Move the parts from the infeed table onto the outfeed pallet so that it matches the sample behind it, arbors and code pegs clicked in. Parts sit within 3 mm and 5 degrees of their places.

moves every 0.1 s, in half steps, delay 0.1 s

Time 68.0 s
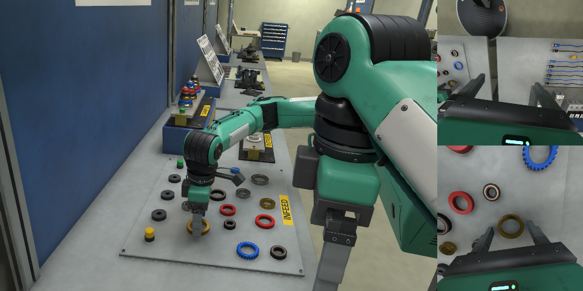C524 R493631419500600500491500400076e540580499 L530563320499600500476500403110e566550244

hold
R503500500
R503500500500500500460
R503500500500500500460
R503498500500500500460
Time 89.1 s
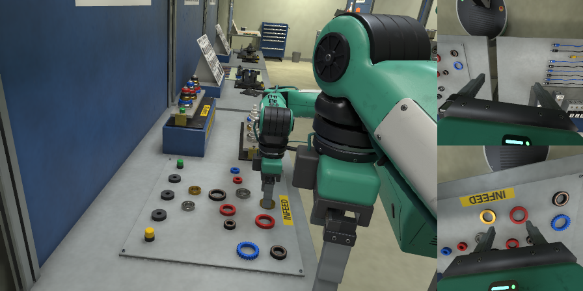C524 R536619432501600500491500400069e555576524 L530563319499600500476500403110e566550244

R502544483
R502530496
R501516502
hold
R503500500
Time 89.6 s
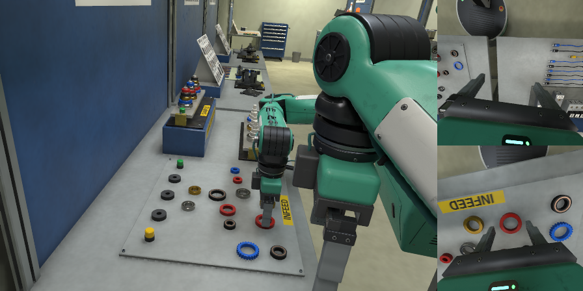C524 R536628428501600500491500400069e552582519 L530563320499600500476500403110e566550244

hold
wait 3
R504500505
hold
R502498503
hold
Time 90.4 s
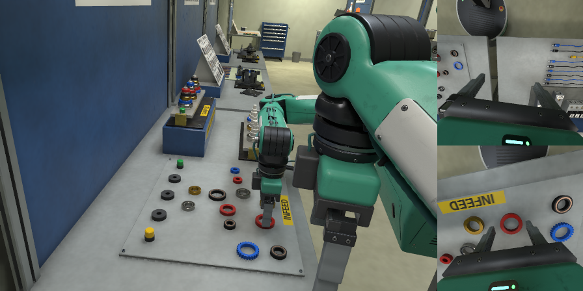C524 R536629428501600500491500400069e553583519 L530563320499600500476500403110e566550244

hold
R503502498
R505506494
R505512496
R503516500
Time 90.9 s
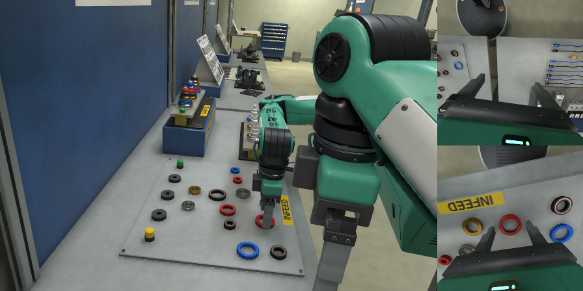C524 R537630428501600500491500400069e553583518 L530563320499600500476500403110e566550244

R503514500
R503508500
hold
hold
R502500503498500501460
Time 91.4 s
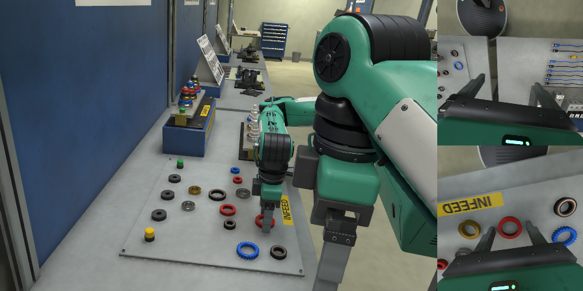C524 R537633427501600500491500400069e553585518 L530563320499600500476500403110e566550244

R502500503498500501460
R503498500500500500460
R503498500501500502490
R501498502501500502490
R501500502500500500490
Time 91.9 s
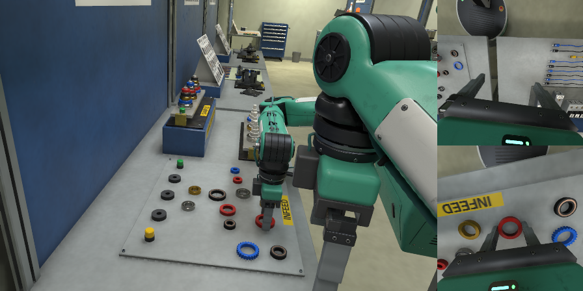C524 R537633428500600500491500400052e553585519 L530563320499600500476500403110e566550244

hold
R503498500
hold
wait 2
R502484503
R502464503
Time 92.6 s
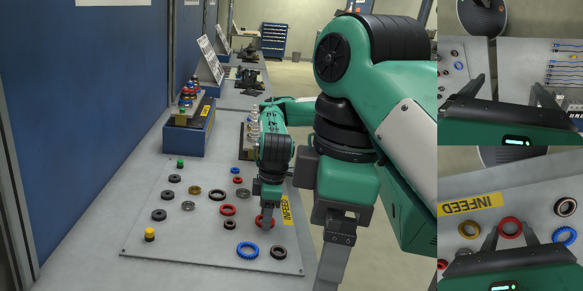C524 R537633427500600500491500400052e553585518 L530563320499600500476500403110e566550244

R502438513
R503420530
R504424559
R506438585
R508456601
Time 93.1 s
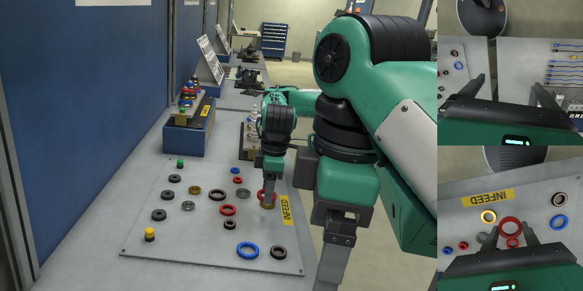C524 R537615437500600499491499400052e555576524 L530564319499600500476500403110e566550244

R508470608e585470577
R508476608e591474572
R507476610e596476565
R507476610502500499500
R507476610
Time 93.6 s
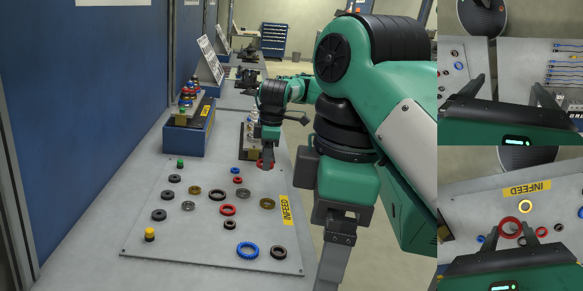C524 R539607466500600499491499400052e580568546 L530564320499600500476500403110e566550244

R507476610
R507476610
R508476608
R508476608
R507476610
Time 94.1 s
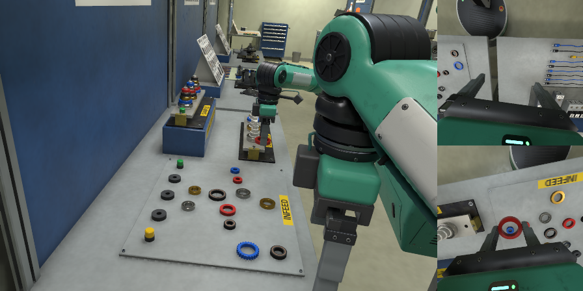C524 R540600496500600499491499400052e606564557 L530563320499600500476500403110e566550244

R507478610
R508480608
R508484608e552484503
R507488610e546488501
R507490610e538492501
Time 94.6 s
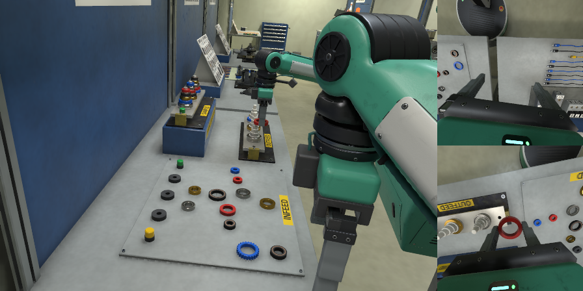C524 R542595527500600499491499400052e626560559 L530563320499600500476500403110e566550244

R508494611e532494499
R508496611
R508498611
R505498611
R505498611
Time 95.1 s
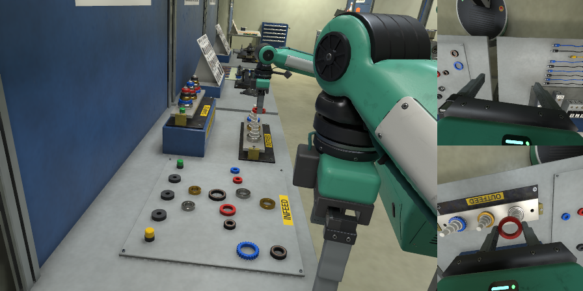C524 R544594558500600499491499400052e635558559 L530563320499600500476500403110e566550244

R507500610
R507500610
R507498610
R506500608
R504504602e462498503
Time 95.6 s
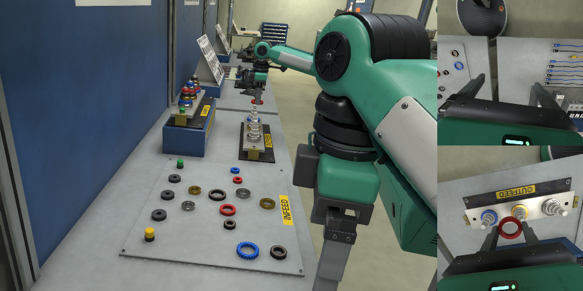C524 R546594588500600498491498400052e633559559 L530563320499600500476500403110e566550244

R503512578
R502518553504500499500
R500520527
R499516508
R500508500
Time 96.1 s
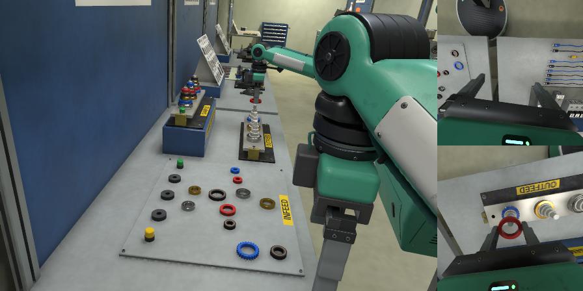C524 R547599605500600500491500400052e626559559 L530563320499600500476500403110e566550244

hold
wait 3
R501498494
R500496493
hold
hold
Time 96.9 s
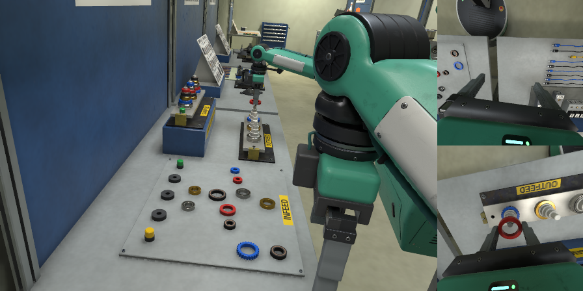C524 R546600604500600500491500400052e626560559 L530563320499600500476500403110e566550244

R502498499
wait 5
R502512499
R502530499
R503548498
R503558498
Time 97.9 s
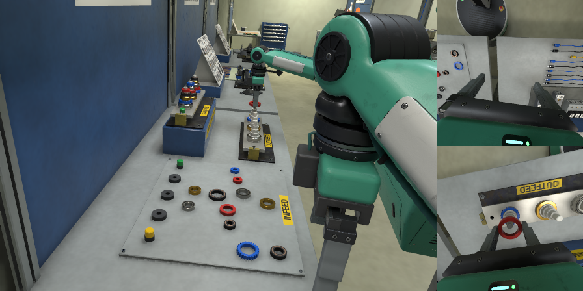C524 R546603604500600500491500400052e627560559 L530563320499600500476500403110e566550244

R503550498
R502534499
R502524499
R502518499
R502510499
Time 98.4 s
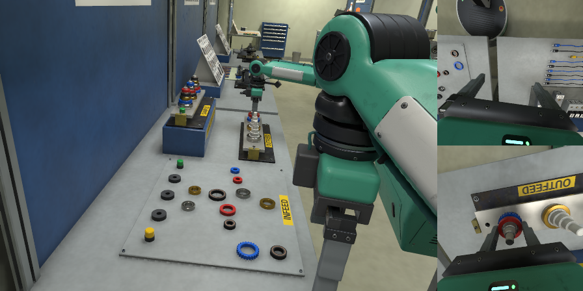C524 R546616604500600500491500400052e628563559 L530563320499600500476500403110e566550244

hold
hold
R502500499500500500514
hold
hold
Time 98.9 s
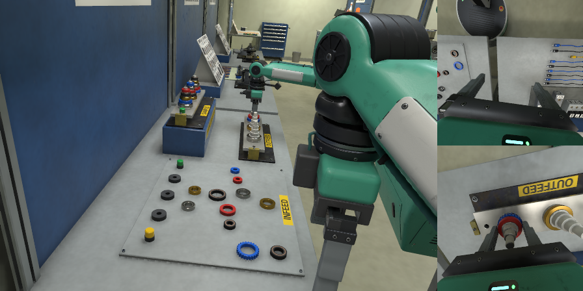C524 R546617604500600500491500400065e628563559 L530563320499600500476500403110e566550244

hold
R502484496
R502464496
R502440499
R500422500
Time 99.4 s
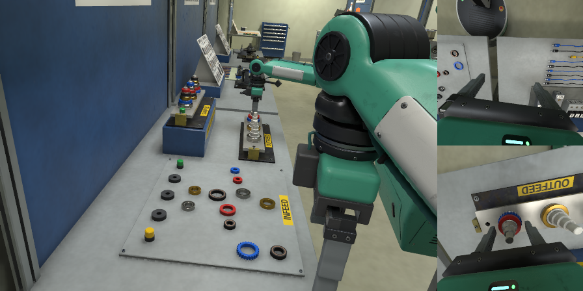C524 R546612604500600500491500400066e628563559 L530563320499600500476500403110e566550244

R495420484
R488434454
R481456424e506488501
R475478404e507492500
R474492395500500500504e503498500
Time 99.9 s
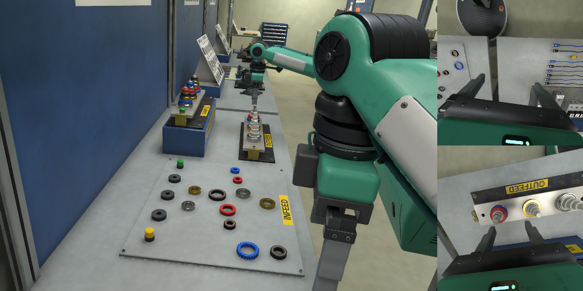C524 R544597595500600500491500400066e628559559 L530563320499600500476500403110e566550244

R473500390
R472500392
R470500390
R470498390
R470500390
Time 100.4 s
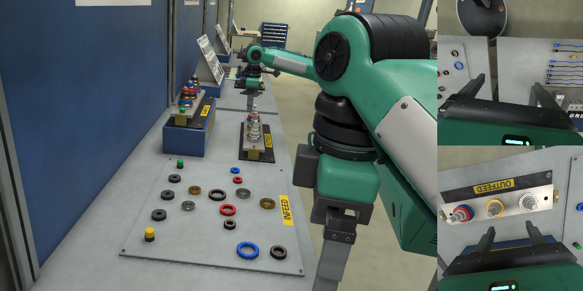C524 R535596563500600501491501400070e626560559 L530563320499600500476500403110e566550244

R473502390
R473504390e455502496
R472506392
R470508393498500501500
R473516393
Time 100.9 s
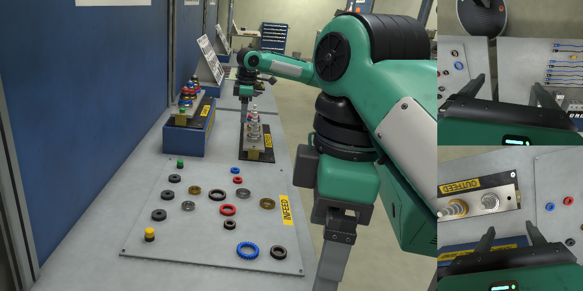C524 R526597534500600501491501400070e615561558 L530563320499600500476500403110e566550244

R474520395
R472522396e431514481
R472524396e429512478
R474526395e425514473
R472526396e420518467
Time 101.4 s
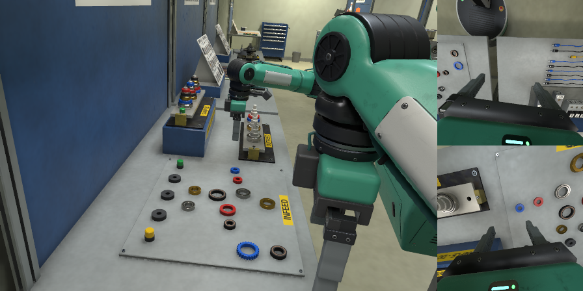C524 R519603508500600501491501400070e597565554 L530563320499600500476500403110e566550244

R472524396e424522465
R472524396e422520459
R475526396e424518455
R474528398498500501500
R474536402
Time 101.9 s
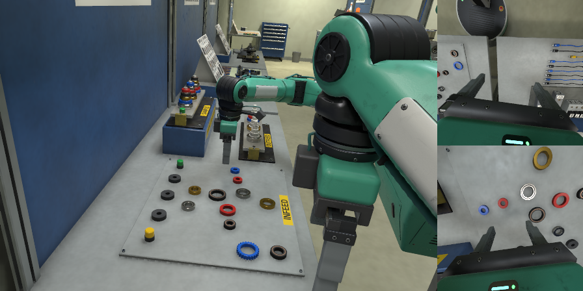C524 R510611476500600501491501400070e576570543 L530563320499600500476500403110e566550244

R477550410
R484556432
R490554460
R498544484
R502530496
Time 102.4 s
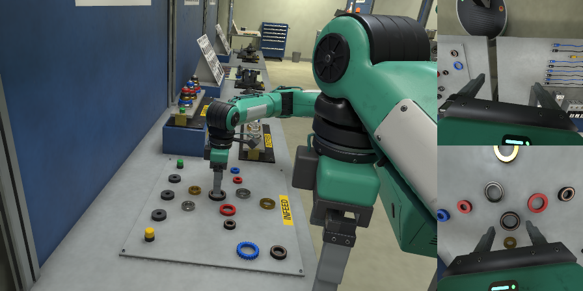C524 R505625457501600500491500400070e562578530 L530564319499600500476500403110e566550244

R502516499
hold
hold
R502498503
hold
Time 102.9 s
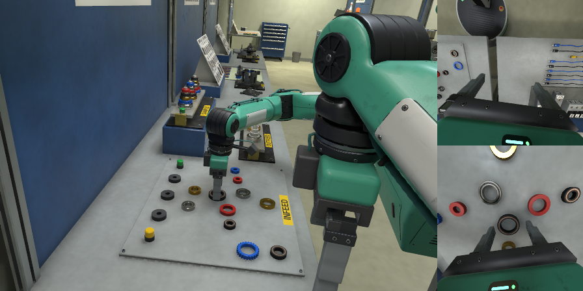C524 R505629457500600500491500400070e562581530 L530563320499600500476500403110e566550244

hold
hold
R504498505
hold
hold
hold
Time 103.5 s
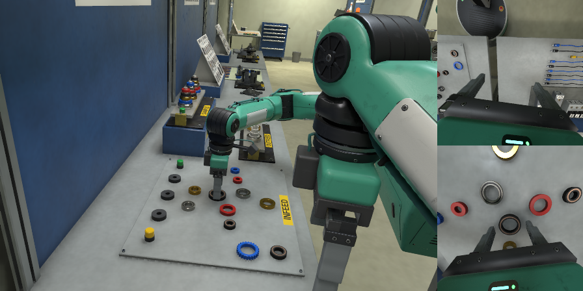C524 R505628457500600500491500400070e562581530 L530563320499600500476500403110e566550244

R502510503
R502520503
R502518503
R502510503
R501506502e498494501
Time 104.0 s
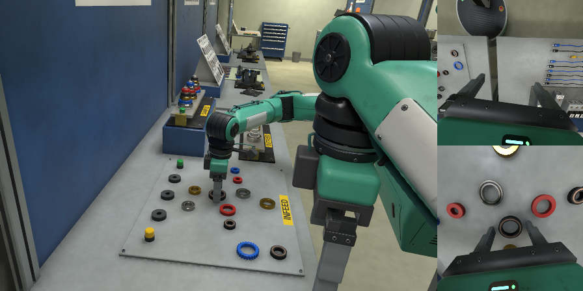C524 R505632458500600500491500400070e563582530 L530563320499600500476500403110e566550244

R503502500e498494501
hold
R501498502500500500460
R501498502500500500460
R503498500500500500460
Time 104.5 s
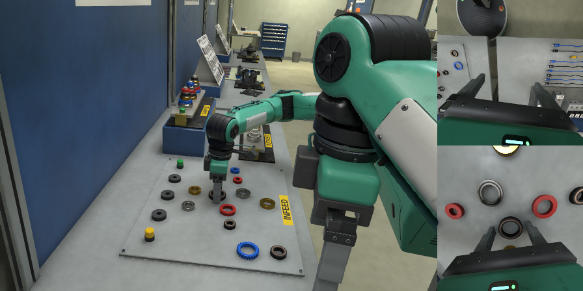C524 R505633458500600500491500400057e563581530 L530563320499600500476500403110e566550244

R503498500500500500460
R501498502500500500490
R501498502498500501490
R503498500498500501490
hold
hold
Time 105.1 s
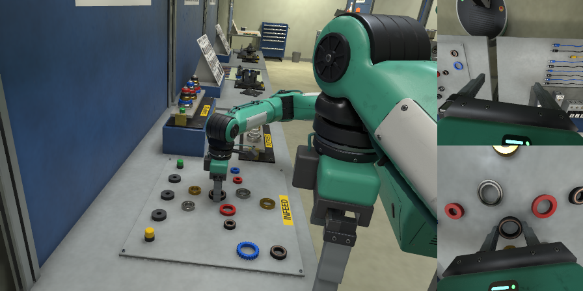C524 R505633458500600499491499400052e563582531 L530563320499600500476500403110e566550244

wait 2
R502484503
R502466503
R504438512
R509418526
R519420553
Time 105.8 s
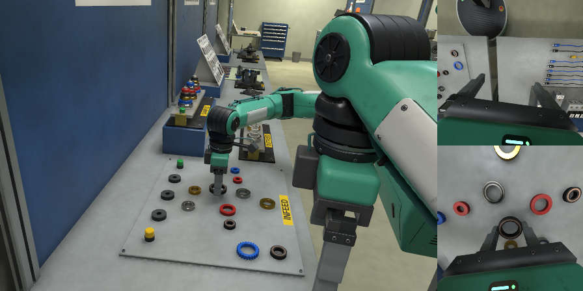C524 R505625459500600499491499400052e563578532 L530564320499600500476500403110e566550244

R527434577502500499500
R532448593
R534462599e572472553
R535468601
R535468604
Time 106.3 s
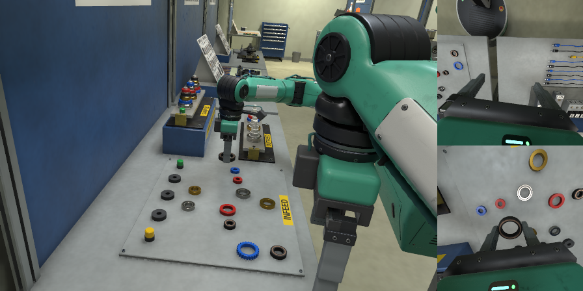C524 R512609479500600500491500400052e577570544 L530563320499600500476500403110e566550244

R535468604
R534468602
R535470601
R534470602
R534474602
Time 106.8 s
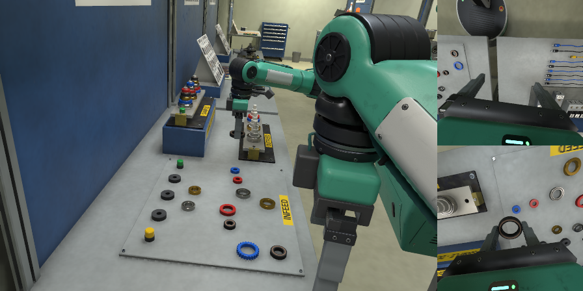C524 R521600507500600499491499400052e599565555 L530563320499600500476500403110e566550244

R536478603
R536484603e561482512
R535486604
R533490605
R536496605
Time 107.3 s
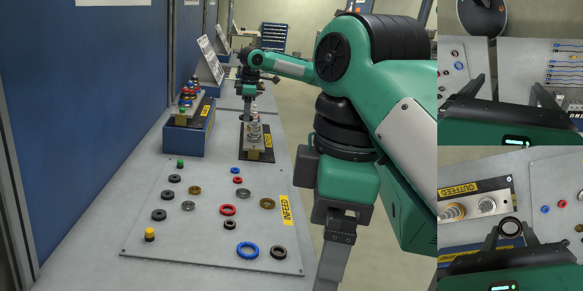C524 R529595533500600499491499400052e618561559 L530563320499600500476500403110e566550244

R536498605
R535498604
R535500601
R533504595
R526512575
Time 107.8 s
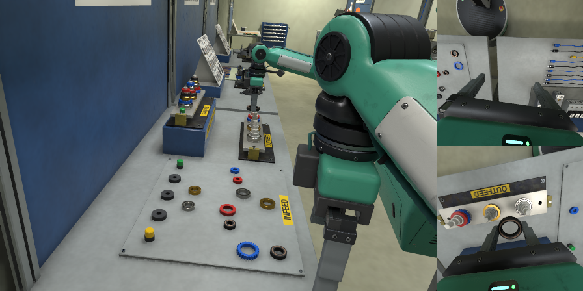C524 R540595565500600499491499400052e631560559 L530563320499600500476500403110e566550244

R518520551
R509520526
R505516506
R503508500
hold
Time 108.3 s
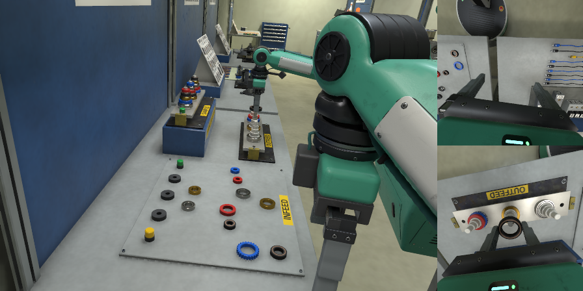C524 R544600578500600500491500400052e634560559 L530563320499600500476500403110e566550244

hold
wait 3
R501496494
hold
hold
hold
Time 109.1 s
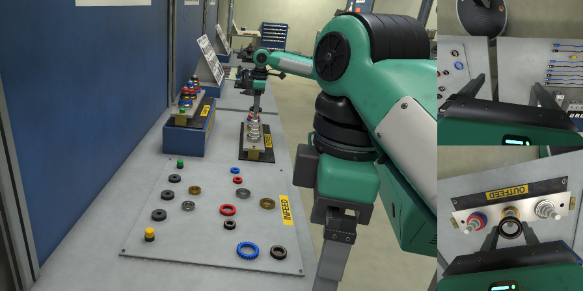C524 R544600577500600500491500400052e634560559 L530563320499600500476500403110e566550244

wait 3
R502514499
R502530499
R502548499
R502560499
R503552498
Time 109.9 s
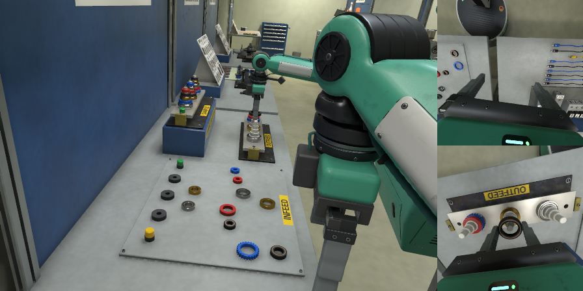C524 R544605577500600500491500400052e634561559 L530563320499600500476500403110e566550244

R502536499
R502524499
R502518499
R502512499
hold
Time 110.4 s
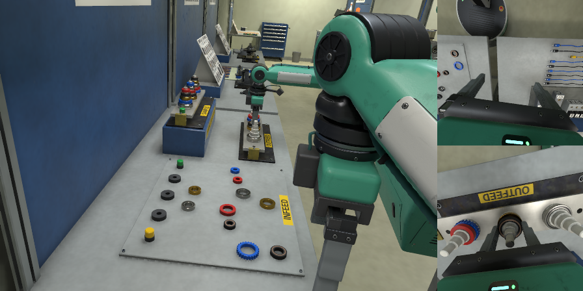C524 R544617577500600500491500400052e635562559 L530563320499600500476500403110e566550244

hold
hold
R502498499
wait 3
R502498499500500500514
hold
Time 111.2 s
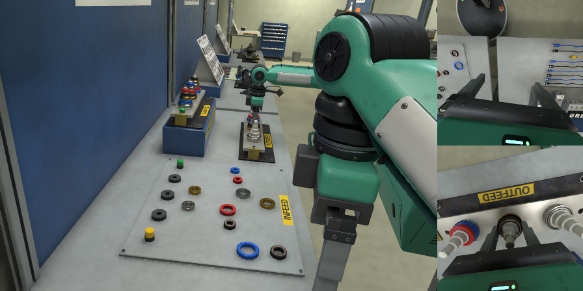C524 R544617577500600500491500400052e635562559 L530563320499600500476500403110e566550244

hold
R502498499
R502490499
R502472499
R500450497
R500428497
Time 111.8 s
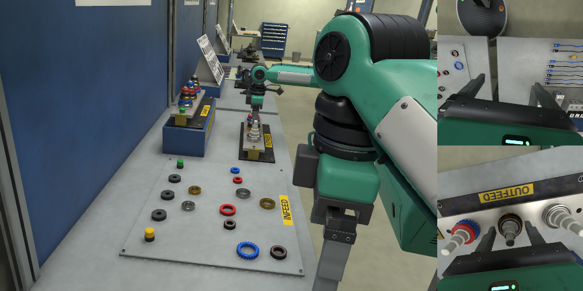C524 R544615577500600500491500400066e635562559 L530563320499600500476500403110e566550244

R499418488
R497428462
R494450432
R491474407
R489490391500498500504
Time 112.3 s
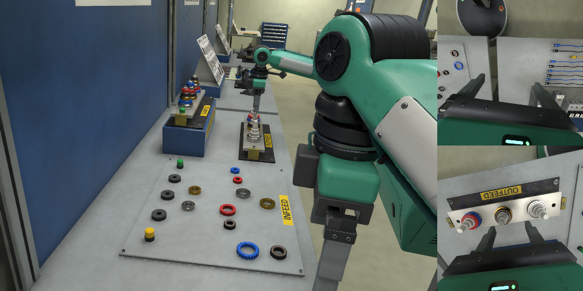C524 R543597569500600500491500400066e633560559 L530563320499600500476500403110e566550244

R489498388
R489500388
R489502388e466502501
R488504387
R489506388
